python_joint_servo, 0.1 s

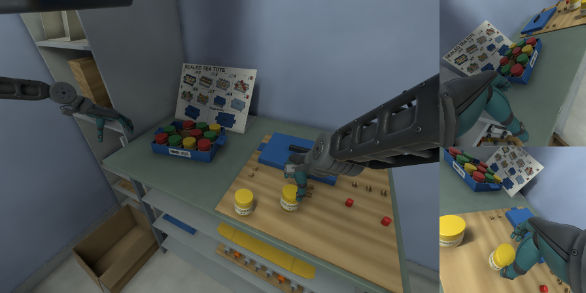R joints -65 51 7 107 57 -5 -17, 188 -435 99, 0 0 -100, 97 26 0, 71, tips 15 4 124, 24 90 126, 7 90 125, -10 40 66. L joints -27 48 -20 112 45 -32 -23, 303 246 114, 0 0 -100, -71 71 0, 96, tips 15 12 123, 21 -106 124, 4 -106 125, -13 -107 122. Torso joints 610. Base. Camera -242 -350 532, 77 23 -59, 26 -97 -5
right.servo_j([-1.128, 0.893, 0.130, 1.862, 0.994, -0.095, -0.299])
right.gripper.move(0.071)
right.move_thumb(0.015, 0.004, 0.124)
right.move_index(0.024, 0.090, 0.126)
right.move_middle(0.007, 0.090, 0.125)
right.move_ring(-0.010, 0.040, 0.066)
left.servo_j([-0.468, 0.836, -0.349, 1.947, 0.790, -0.559, -0.406])
left.gripper.move(0.096)
left.move_thumb(0.015, 0.012, 0.123)
left.move_index(0.021, -0.106, 0.124)
left.move_middle(0.004, -0.106, 0.125)
left.move_ring(-0.013, -0.107, 0.122)
torso.move(0.610)
base.move(0.000, 0.000, 0.000)

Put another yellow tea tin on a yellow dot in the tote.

right.servo_j([-1.088, 0.902, 0.082, 1.825, 0.996, -0.075, -0.301])
right.gripper.move(0.068)
right.move_thumb(0.015, 0.006, 0.124)
right.move_index(0.024, 0.088, 0.126)
right.move_middle(0.007, 0.088, 0.125)
